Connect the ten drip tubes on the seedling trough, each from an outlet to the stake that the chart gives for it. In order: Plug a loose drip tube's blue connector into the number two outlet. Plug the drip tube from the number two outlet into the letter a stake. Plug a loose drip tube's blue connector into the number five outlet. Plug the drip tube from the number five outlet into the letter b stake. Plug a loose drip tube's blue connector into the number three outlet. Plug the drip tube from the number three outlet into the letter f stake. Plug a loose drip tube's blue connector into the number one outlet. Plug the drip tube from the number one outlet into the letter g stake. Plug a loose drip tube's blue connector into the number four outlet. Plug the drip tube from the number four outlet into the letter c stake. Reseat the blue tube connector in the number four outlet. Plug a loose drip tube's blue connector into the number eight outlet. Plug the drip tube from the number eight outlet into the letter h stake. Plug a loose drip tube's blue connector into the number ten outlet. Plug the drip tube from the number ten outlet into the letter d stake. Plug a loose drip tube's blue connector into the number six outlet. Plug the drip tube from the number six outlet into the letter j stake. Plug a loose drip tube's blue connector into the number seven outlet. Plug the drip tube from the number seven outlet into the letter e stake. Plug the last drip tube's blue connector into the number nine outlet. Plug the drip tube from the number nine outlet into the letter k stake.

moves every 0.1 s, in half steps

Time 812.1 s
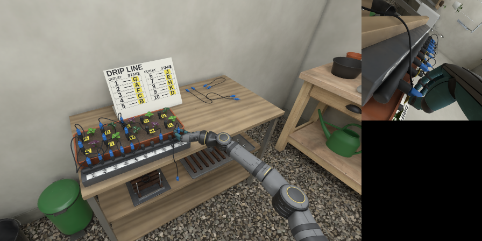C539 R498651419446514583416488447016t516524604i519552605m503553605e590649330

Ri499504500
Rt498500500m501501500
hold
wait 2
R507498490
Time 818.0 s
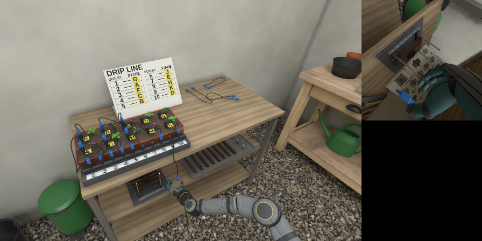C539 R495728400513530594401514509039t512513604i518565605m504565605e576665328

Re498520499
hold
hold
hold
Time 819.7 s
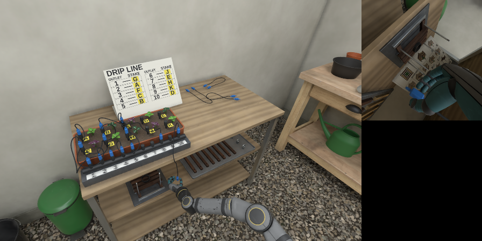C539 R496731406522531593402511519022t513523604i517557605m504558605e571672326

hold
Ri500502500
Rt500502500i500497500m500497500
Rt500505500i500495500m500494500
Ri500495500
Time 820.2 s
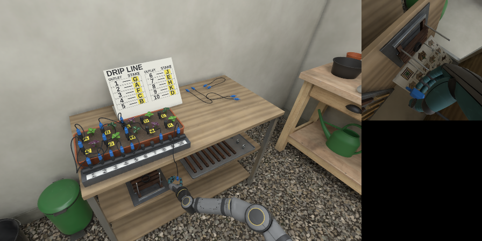C539 R496731407522531593403511520019t513523605i517555605m504555606e571672326

R502498499t500505500i500494500m500494500
Rt500504500i500494500m500494500
Rt500504500i500494500m500494500
Rt500499500i500499500
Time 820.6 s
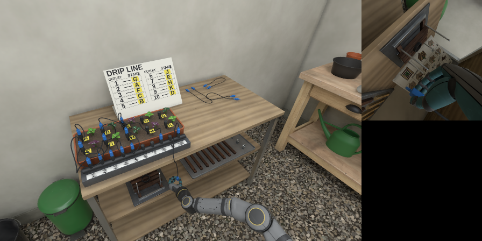C539 R496731406522531593403511519010t513527605i518550606m504549606e571672326

Rt500507497i500496498m500498498
Rt501514495i500493496m500497497
Rt502519493i500490496m500496497
Rt502517494
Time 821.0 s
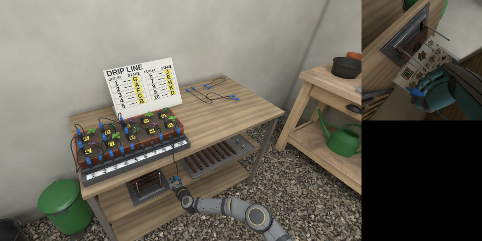C539 R496731406522531593403511519008t513528604i518549605m503549605e571672326

hold
Rt501515495
R501498498
R507490488500496500500
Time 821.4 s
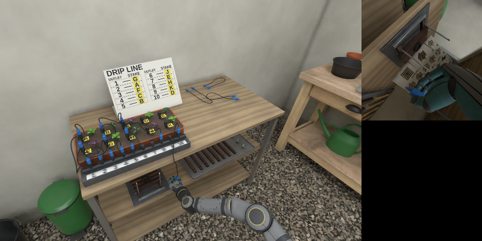C539 R496731406522531593403511519008t513528604i519549605m503549605e571672326

R513480473499490502500
R524462455499484502500
R532446439497476505500e589432520
R535420434497470505500
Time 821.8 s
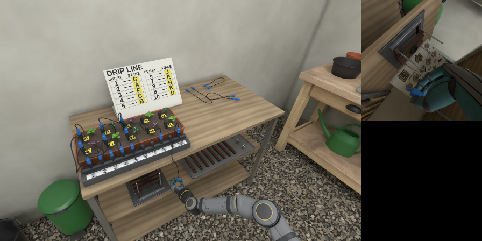C539 R497728402517531593402510515008t513528604i519549605m503549605e578666328

R536398437497466505500e607410504
R528378454497464505500
R521368471497464505500
R514362485497464505500e572410477
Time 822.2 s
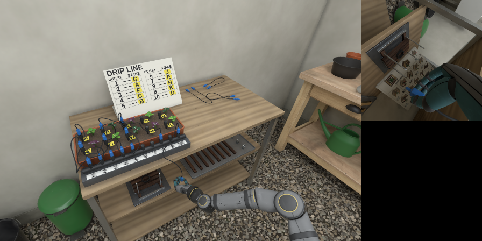C539 R502711393498533594400507495008t513528604i519549605m503549605e593652328

R512358490497464505500
R511356495497464505500
R511356495497464505500
R509358495497464505500
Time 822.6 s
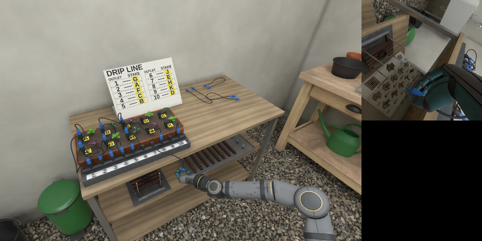C539 R503690392480534592403504477008t513528604i519549605m503549605e602639323

R508360498497466505500
R504358499497468505500
R501356504497474505500
R498354509499480504500t502516495i498490496m500494498
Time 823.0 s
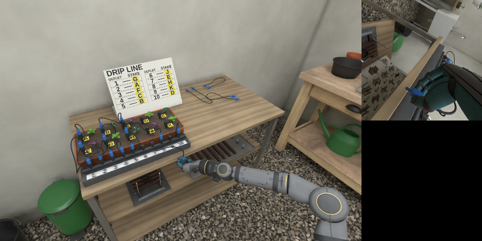C539 R503669391464535587408502461008t513528604i519549605m503549605e606632318

R495354512
R492356515e458444462
R489356514
R489356514
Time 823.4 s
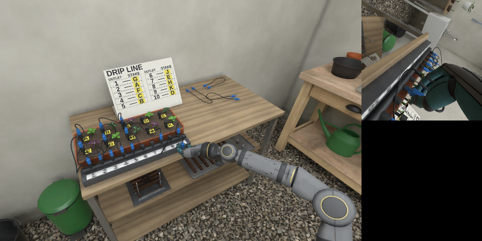C539 R502647393459535585410501456008t513528604i517549605m503549605e602624313

R491356513
R494364514
R494376514
R497398511
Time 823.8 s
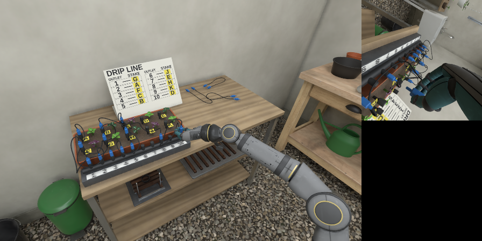C539 R501629395459534584410501456008t513528604i517549605m503549605e593619310

R498420507
R499448502
hold
R501488502
